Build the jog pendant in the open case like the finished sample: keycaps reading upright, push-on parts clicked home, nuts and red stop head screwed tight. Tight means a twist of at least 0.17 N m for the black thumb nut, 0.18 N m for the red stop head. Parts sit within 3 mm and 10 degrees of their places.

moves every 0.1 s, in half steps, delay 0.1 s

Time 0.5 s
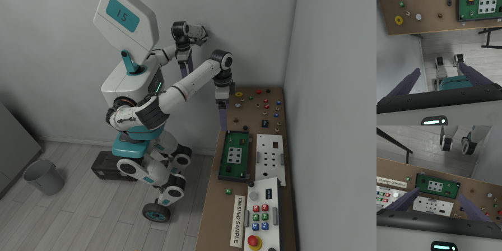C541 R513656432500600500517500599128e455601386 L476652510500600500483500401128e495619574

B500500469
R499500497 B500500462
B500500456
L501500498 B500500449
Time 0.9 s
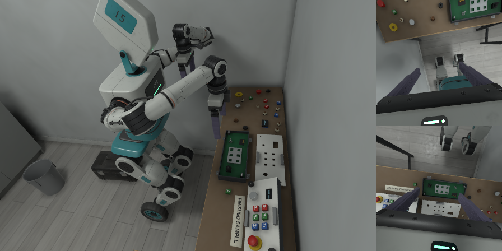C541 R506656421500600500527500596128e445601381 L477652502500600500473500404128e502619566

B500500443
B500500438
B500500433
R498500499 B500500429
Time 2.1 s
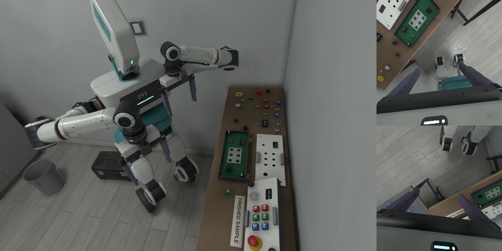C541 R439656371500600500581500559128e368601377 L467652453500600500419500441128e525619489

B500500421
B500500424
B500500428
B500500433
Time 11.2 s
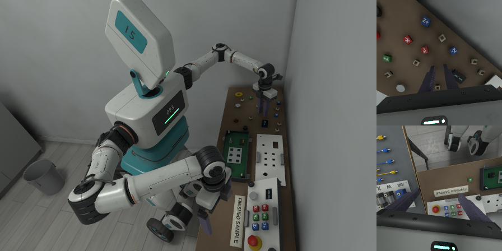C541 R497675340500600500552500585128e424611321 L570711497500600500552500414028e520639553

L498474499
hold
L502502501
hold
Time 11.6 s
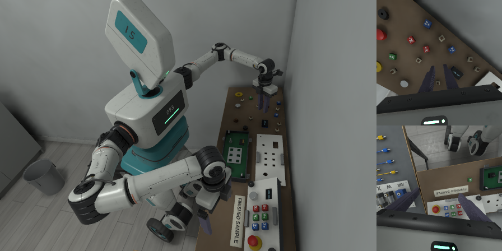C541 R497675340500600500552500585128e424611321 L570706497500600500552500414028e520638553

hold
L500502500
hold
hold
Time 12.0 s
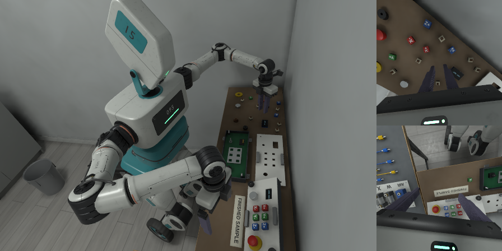C541 R497675340500600500552500585128e424611321 L570706497500600500552500414028e520638553

L478482491500506500500
L453466484500514500500
L433476480500518500500
L423498477500518500500
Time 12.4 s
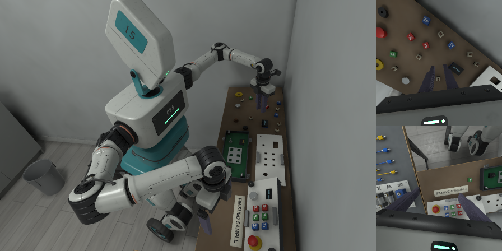C541 R497675340500600500552500585128e424611321 L565703495500600500547500412028e519638555

L441516481500514500500
L468524490499508502500
L489520496
L498512499
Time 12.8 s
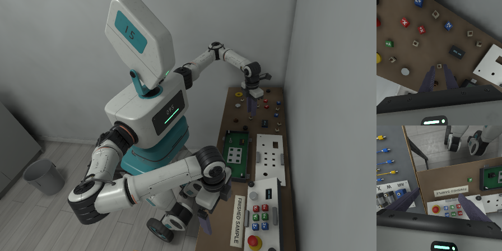C541 R496675340500600500552500585128e424611321 L553705491501600500538500407028e516638557

hold
L502502501
hold
L500500500
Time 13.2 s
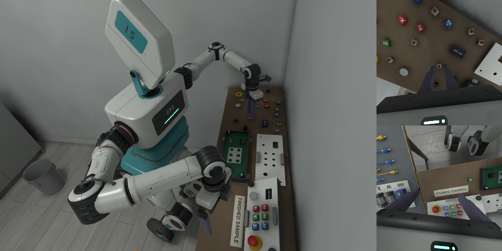C541 R497675340500600500552500585128e424611321 L553706491500600500538500407028e516638557

L500502500
L500512500
L500524500500502500500
L500526500
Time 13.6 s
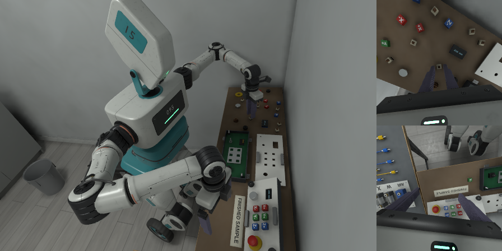C541 R497675340500600500552500585128e424611321 L553708491500600500537500407028e516638557

L500520500500500500479
L500512500
L500506500
hold
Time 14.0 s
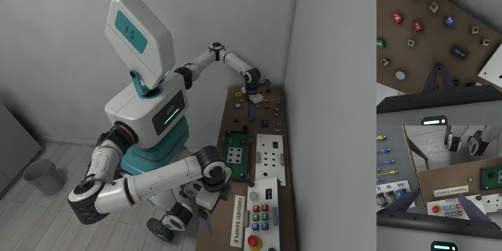C541 R496675340500600500552500585128e424611321 L553712491500600500537500407015e516639557

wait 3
L500472500
L498442495500502500500
L484430459500512500500
Re498500499 L467436419502524501500e555490453
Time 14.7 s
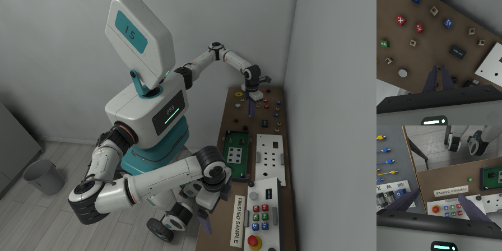C541 R497675340500600500552500585128e424611321 L553706491500600499536499407015e516638557

L456454391502528501500e575486428
L452472381500528500500e578488414
L449486377499526502500e575490400
L450490375497526501500e567488387
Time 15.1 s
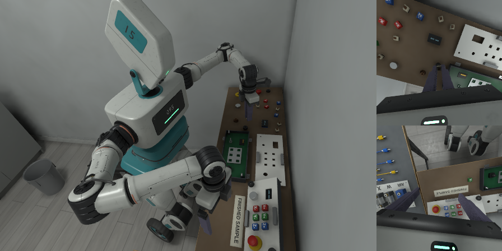C541 R497675340500600500552500585128e424611321 L544695469501600501518501402015e531636542

L450494375497526501500
L448498375497526501500
L450504375497526501500
L451510378498526499500
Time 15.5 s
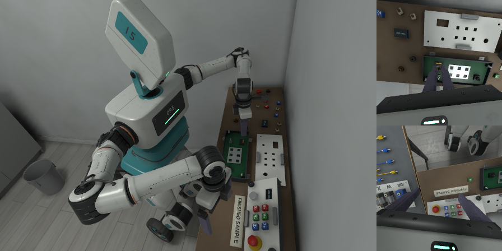C541 R497675340500600500552500585128e424611321 L533694442500600501498501400015e544634516

L456520393498526499500
L465530413497524501500
L483542450497516501500e500516457
L495550485
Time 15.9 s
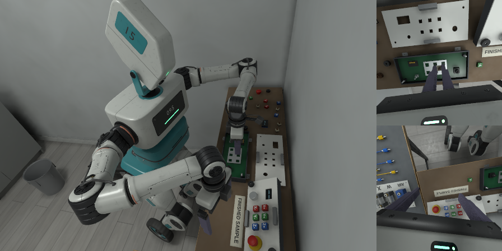C541 R496675340500600500552500585128e424611321 L523698419500600501479501402015e547635489

L503536499
L504516501
hold
hold
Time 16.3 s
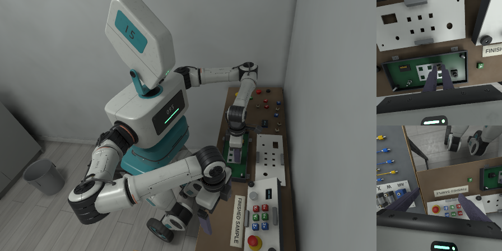C541 R497675340500600500552500585128e424611321 L523705417500600500477500403015e547638488

L500500500
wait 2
L502504501
L501508503
L501508503
L500508500
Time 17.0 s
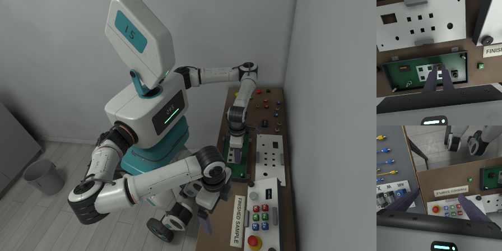C541 R497675340500600500552500585128e424611321 L523706417500600500477500403015e547639488

L500510500
L500510500
L500506500
hold
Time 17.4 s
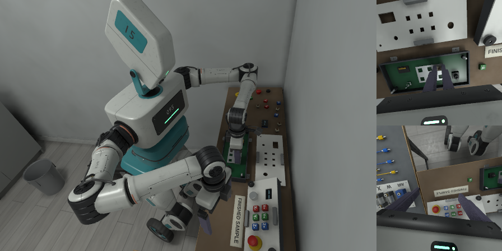C541 R497675340500600500552500585128e424611321 L523708417500600500477500403015e547640488

hold
L500502500500500500510
L500502500500500500507
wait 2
L500486500
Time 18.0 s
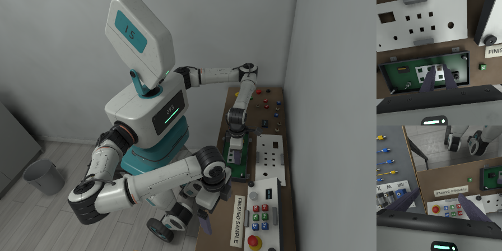C541 R497675340500600500552500585128e424611321 L523708417500600500477500403025e547640488

L500458500
L522444519499496497500
L562450550500488494500
L595468575500484494506
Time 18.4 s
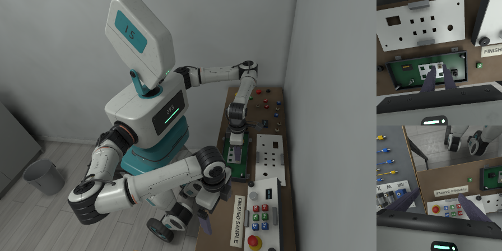C541 R496675340500600500552500585128e424611321 L525701418501600500478500403022e547636490

L606482586500484494500
L609494589501486492500
L612500588501486492500
L612508588500486494500e477502581
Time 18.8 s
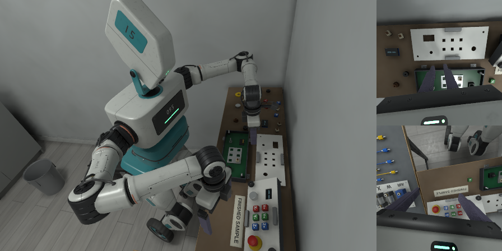C541 R497675340500600500552500585128e424611321 L547696436506600500489500401028e545635511

L609514589501486492500e477498566
L599518581501486492500
L585524567498486493500
L562532550500490494500
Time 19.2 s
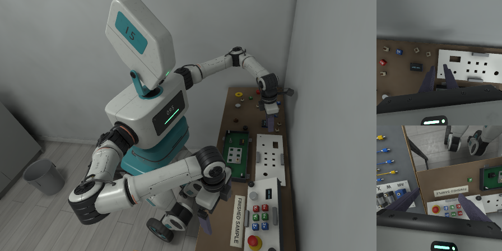C541 R496675340500600500552500585128e424612321 L570699455510599500500500400028e540636527

L538536530500492494500
L516530513
L507516505
L503506499
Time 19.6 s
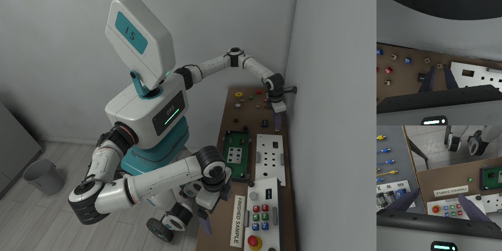C541 R497675340500600500552500585128e424611321 L580706463514599501506500400028e538638531

hold
hold
hold
L501514498
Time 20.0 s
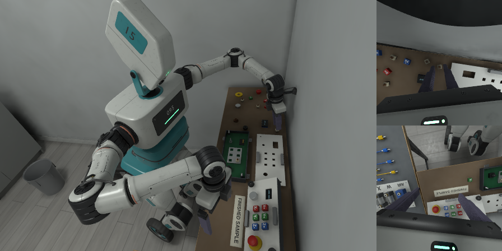C541 R497675340500600500552500585128e424611321 L580707463514599501506500400028e538638530

L501526496500502500500
L501526498
L501520498500502500480
L500514500500500500500
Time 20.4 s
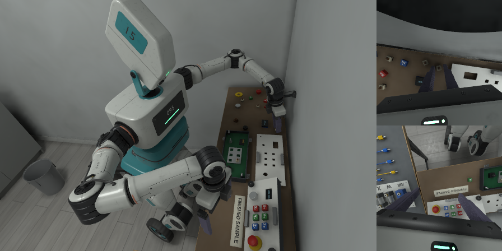C541 R497675340500600500552500585128e424611321 L580711463514599501505500400028e539640530

L500508500
hold
hold
hold
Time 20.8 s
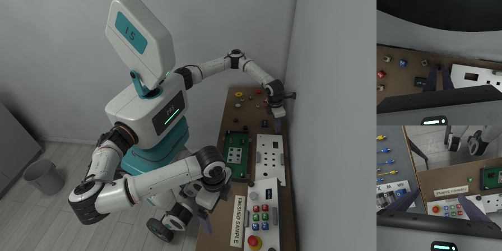C541 R496675340500600500552500585128e424611321 L580712462514599500505500400015e539640530

hold
L500472500
L493442497
L463430475500506500500
L430436454500512500500
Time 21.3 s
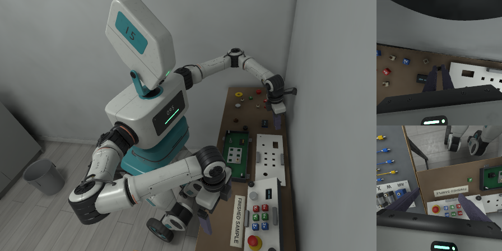C541 R497675340500600500552500585128e424611321 L579704462514599500505500400015e538639530

L408454439502514501500
L396472432501512503500e518482460
L391484428501512503500e522484444
L389490427499512502500e522486433
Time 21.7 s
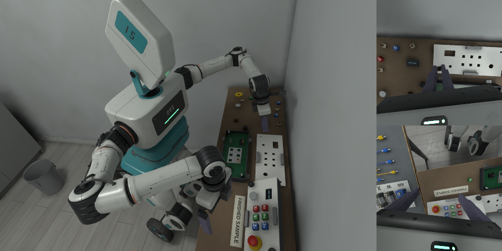C541 R497675340500600500552500585128e424611321 L558695448514599499495500400015e541635524

L389496427499512502500
L391498428499512502500
L391504428499512502500
L393510428499512502500
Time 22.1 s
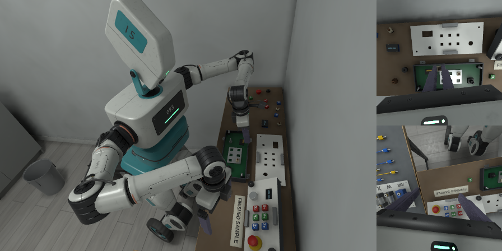C541 R496675340500600500552500585128e424611321 L534694432514599499486501401015e546632507

L404520437497514501500
L423530449497512501500
L457544473499508502500
L487552490
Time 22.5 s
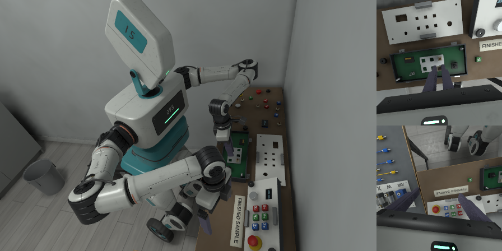C541 R496675340500600500552500585128e424611321 L515700419514599497477500403015e547634486

L500536500
hold
L500500500
hold
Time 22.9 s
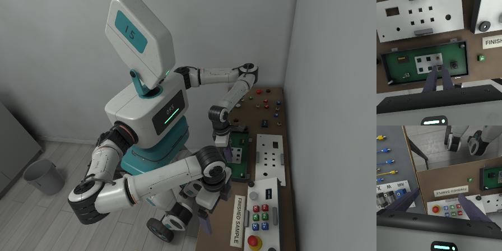C541 R496675340500600500552500585128e424611321 L515706419513599497476500403015e546638484

hold
L503502499
L503506499
L502510501
L500510500
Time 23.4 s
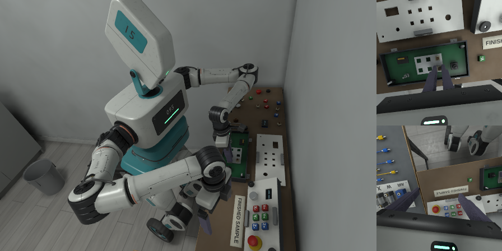C541 R497675340500600500552500585128e424611321 L515707419513599497476500403015e546638484

L500510500
L500510500
hold
hold
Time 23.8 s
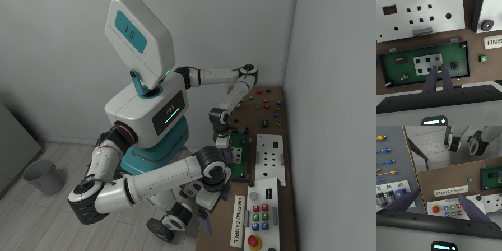C541 R496675340500600500552500585128e424611321 L515708419513599497476500403015e546639484

L500502500500500500510
L500502500500500500507
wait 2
L500496500
Re500500500 L500470500e500476500
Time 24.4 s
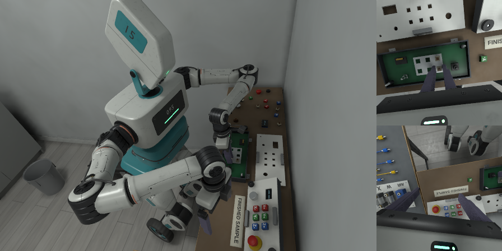C541 R497675340500600500552500585128e424611321 L515709419513599497476500403022e546639484

L503444508498496499500
L524446544497472503500
L547462585495448507506
L559478607495444507500
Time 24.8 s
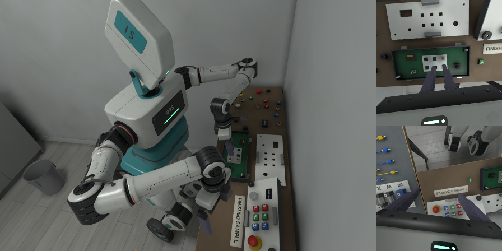C541 R496675340500600500552500585128e424611321 L519699425512599497491498400022e547634490

L561488614495448507500
L563494614498450506500
L565498615498452506500
L563500614500452506500
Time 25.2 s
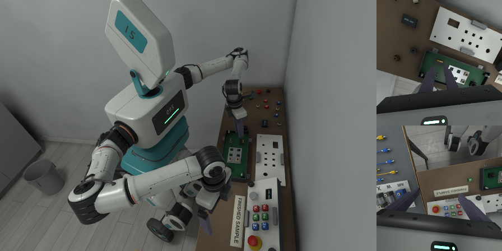C541 R497675340500600500552500585128e424611321 L532696450509600497530494405028e542635522

L562502616500454504500
L565502615500454504500
L565504615500452504500
L563508614500452504500
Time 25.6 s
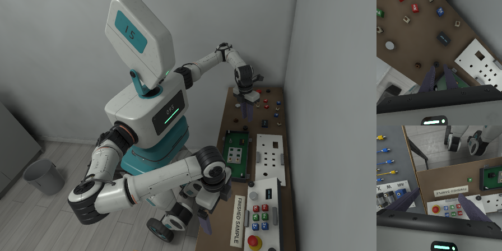C541 R496675340500600500552500585128e424611321 L546696475505600498562495422028e527637547

L563510614500454504500
L562512612501452503500
L559516609501452503500
L552520593501456503500
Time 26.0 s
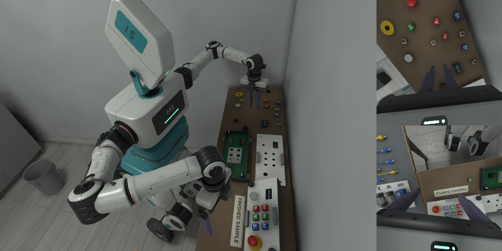C541 R497675340500600500552500585128e424611321 L559699500502600499586497449028e512637559

L542524574503460503500
L528528549504470501500
L515530527502480501500
L506522511501490498500
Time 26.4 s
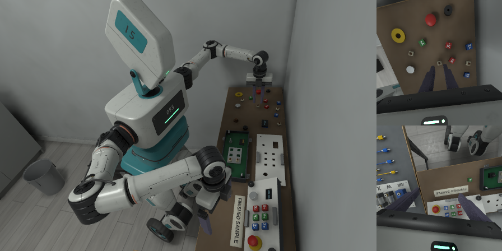C541 R497675340500600500552500585128e424611321 L567704515500600500596500473028e508637562

L503512503
hold
L500500500500500500500
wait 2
L500512500500498500500
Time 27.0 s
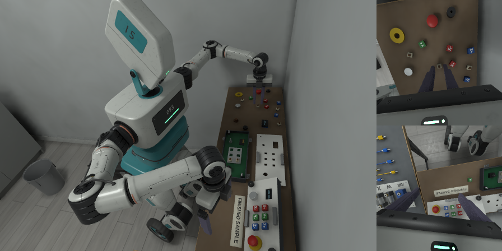C541 R497675340500600500552500585128e424611321 L567707516500600500597500476028e508637562

L500524500500496500500
L500528500
L500522500500500500480
L500512500500500500500
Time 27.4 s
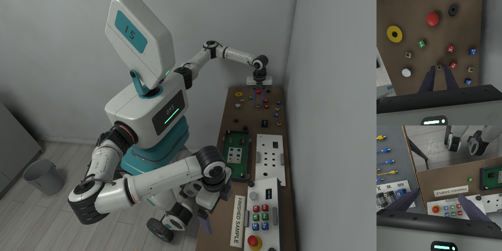C541 R497675340500600500552500585128e424611321 L567711516500600500598500478028e508637562

L500506500
hold
hold
hold
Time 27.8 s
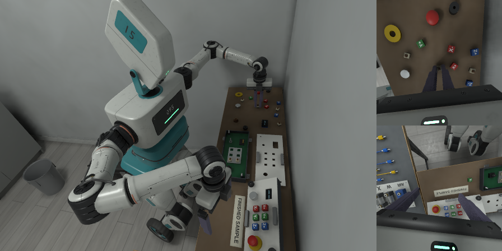C541 R496675340500600500552500585128e424611321 L567712516500600500598500478015e508637562

hold
L500472500
L497442492500504500500
L479432455500528500500
L459440413500554500500
